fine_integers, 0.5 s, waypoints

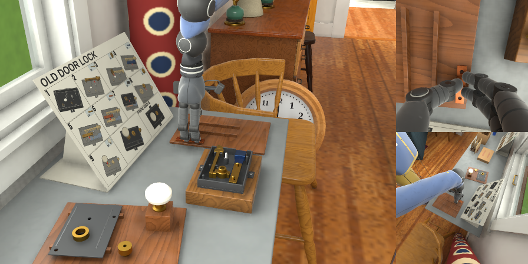R 735 -300 32, 0 0 -100, 24 97 0, 0, tips 0 -10 177, 15 9 178, -15 9 178. Base. Camera 760 706 580, -4 -88 -47, -100 4 0
73487,-30023,3249,-3748,-31179,10,0,0,-957,17652,1517,934,17825,-1517,925,17793,0,0,0

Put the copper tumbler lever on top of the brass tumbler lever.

73500,-30113,4225,-3741,-31178,15,0,0,-414,17381,1517,405,17567,-1517,410,17635,-8,2,-5
